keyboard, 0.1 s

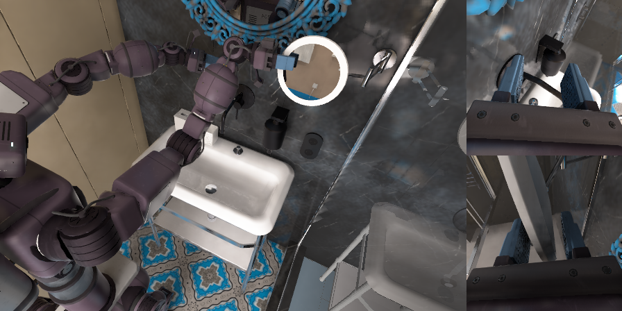R 199 354 737, 95 -5 -32, 32 7 94, 42. L -34 516 982, 98 20 1, 1 0 -100, 50. Camera 1866, 5 72 69, 100 -7 0

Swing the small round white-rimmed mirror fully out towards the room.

R> w1 x40
